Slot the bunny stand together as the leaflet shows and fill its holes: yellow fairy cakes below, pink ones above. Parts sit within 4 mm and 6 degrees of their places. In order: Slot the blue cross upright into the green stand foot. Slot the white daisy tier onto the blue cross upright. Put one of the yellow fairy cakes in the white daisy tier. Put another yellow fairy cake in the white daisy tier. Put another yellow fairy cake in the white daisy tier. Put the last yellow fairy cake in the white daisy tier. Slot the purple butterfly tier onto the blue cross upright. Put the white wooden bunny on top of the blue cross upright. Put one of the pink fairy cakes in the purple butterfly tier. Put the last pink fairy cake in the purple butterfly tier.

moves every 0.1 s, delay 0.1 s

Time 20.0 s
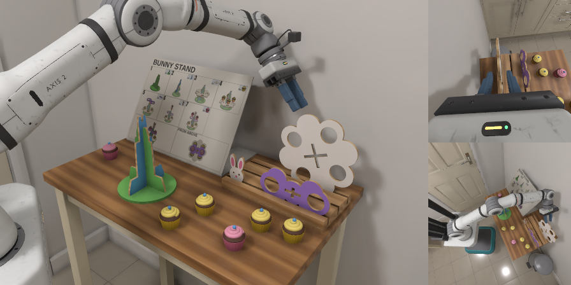C525 R557584475548576456436496423030e462523437

R510517491
R510515491
R509513492
R505508495
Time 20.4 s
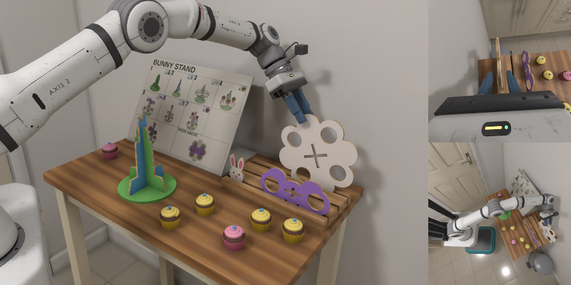C525 R561590472548576456436496423030e464526436

hold
R500499499500500500500
hold
R500500500500500500470
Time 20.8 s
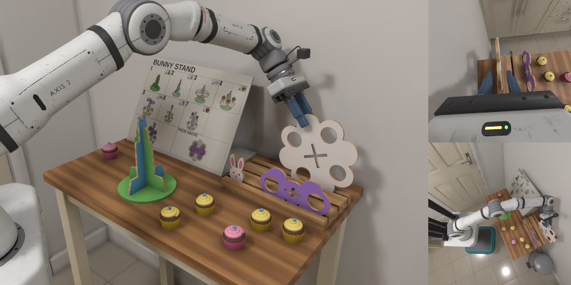C525 R562592471548576456436496423030e465527436

hold
hold
hold
hold
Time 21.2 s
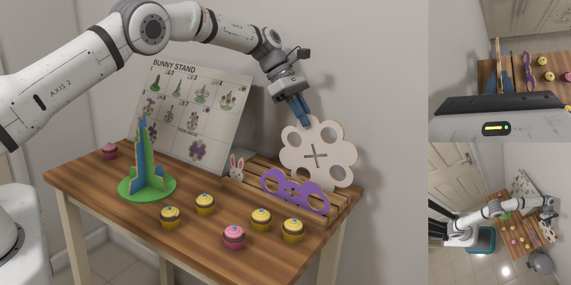C525 R562592471548576456436496423008e465527436

hold
R500498500
R500491500
R499482500
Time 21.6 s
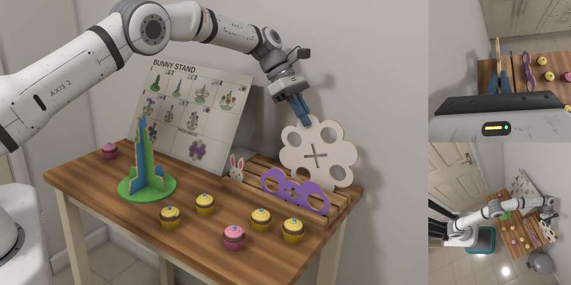C525 R562592471548576456436496423006e465527436

R499478500
R500480500
R501488501
R500495500
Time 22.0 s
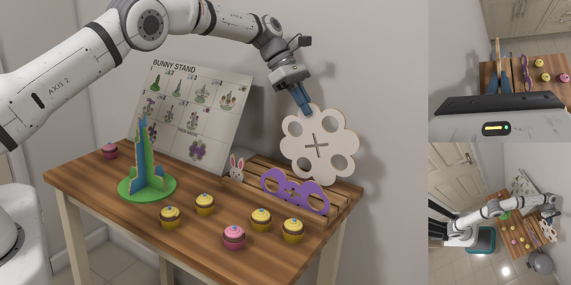C525 R562584471548576456436496423005e465525435

hold
hold
R493491504496497501500
R485482508492494503500
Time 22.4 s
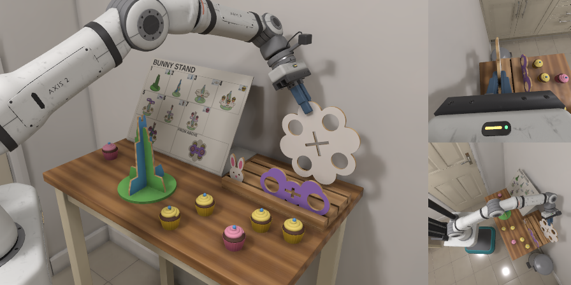C525 R562583471548576456437495423005e465525435

R476472513489491504500
R471468514487490505500
R468469513485489505500
R466472512484489504500
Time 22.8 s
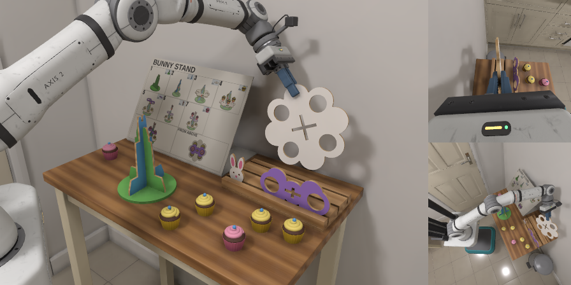C525 R552572476550571450448479417005e459521438

R463477510484488504500
R460481510484489504500
R459485509484489503500
R460489508484489502500
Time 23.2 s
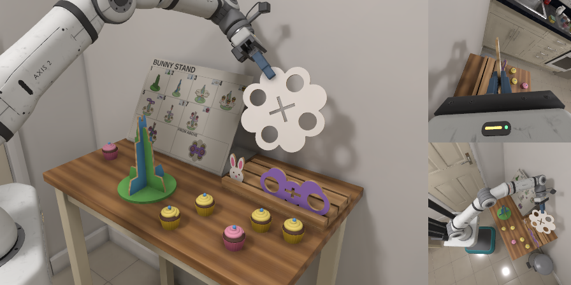C525 R536563481555562444463457417005e449514440

R458493505484489502500
R456496503484489502500
R455501502484489501500
R455505501484489500500
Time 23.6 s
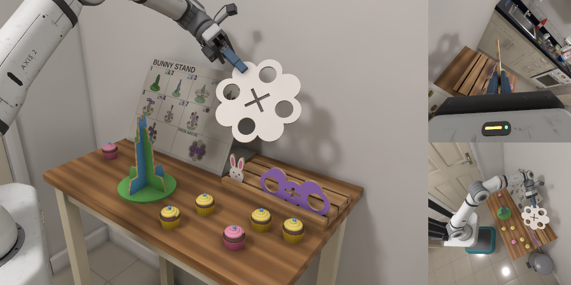C525 R519561483563550441478438425005e438505441

R454508501484490499500
R453509502484490499500
R452509503484489500500
R452509502483489500500
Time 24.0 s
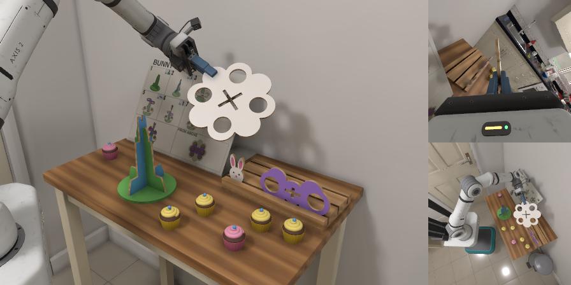C525 R500565484573535442488423438005e426500441

R451508501483490499500
R451508501484490499500
R451507500484489500500
R452508500484489500500
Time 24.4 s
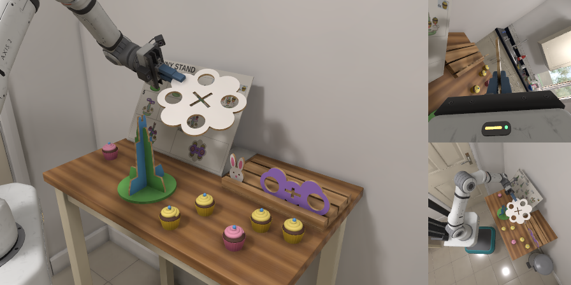C525 R480568484582521448495410456005e415498443

R452509501484489499500
R451510503484490499500
R450509502483490499500
R451509500484489499500
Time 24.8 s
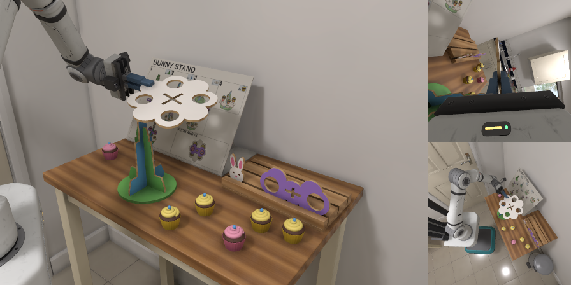C525 R459572485590509458499403477005e404498445

R454511500484489499500
R460514500486491499500
R473519501490494500500
R487521501
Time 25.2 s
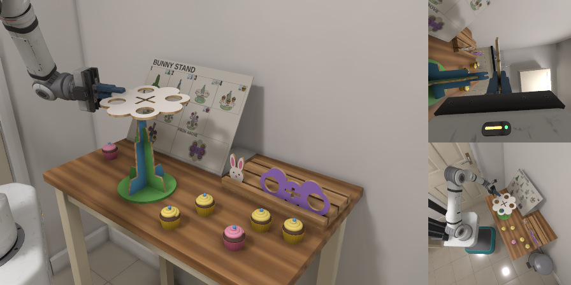C525 R441577484596500470500400498005e392501447

R497517501
R500512500
R500506499
R500502499499500499500
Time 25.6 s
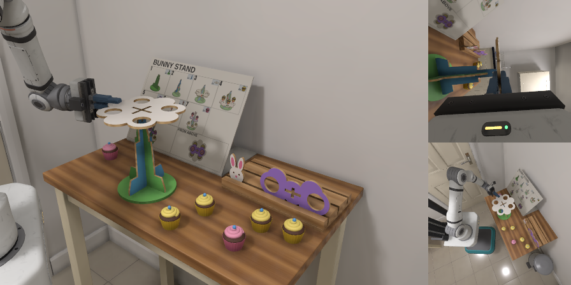C525 R439584485596500471500400500005e389505451

hold
hold
R500499500500500500500
hold
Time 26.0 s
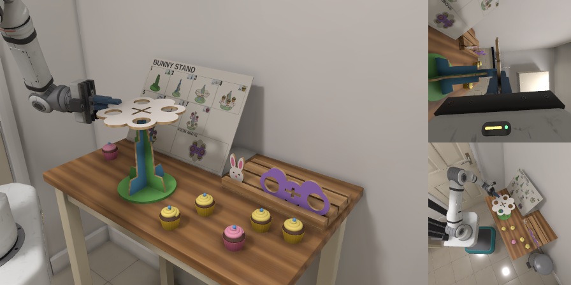C525 R439584485596500472500400501005e389506451

hold
R499500500
R498501500
R498502500
R499503499
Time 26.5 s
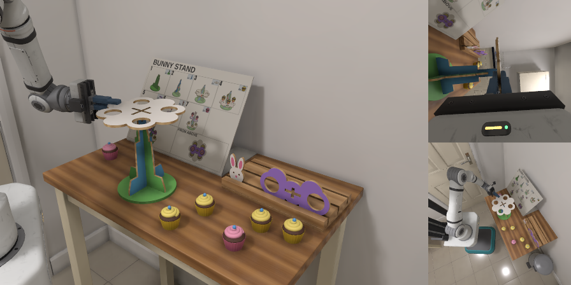C525 R439584485596500472500400501005e389506451

R500504499
R500505500
hold
R500502501
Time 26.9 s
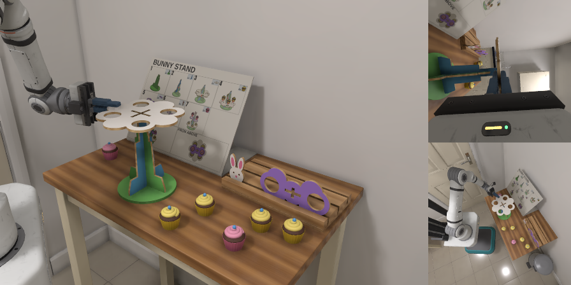C525 R439586484596500472500400501005e388507452

R500501500
R501502499
R501503499
R500505500
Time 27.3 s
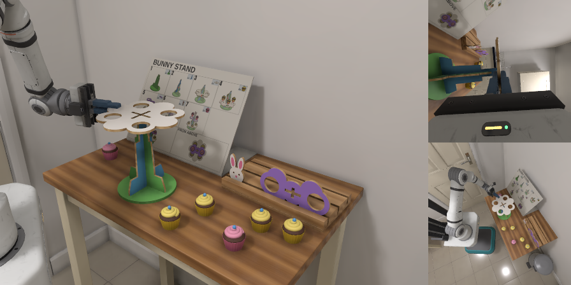C525 R439587485596500472500400501005e388507453

R499510500
R499513500
R500513500
R500510499
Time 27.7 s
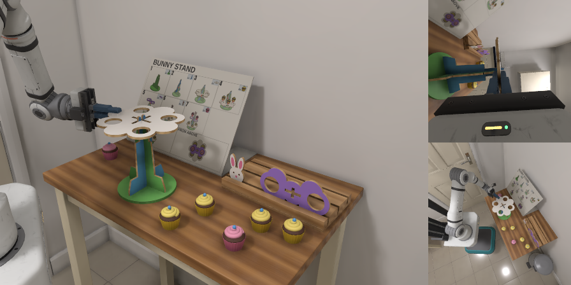C525 R439591485596500471500400501005e388510455

R500506498
R500503499
hold
R501501502
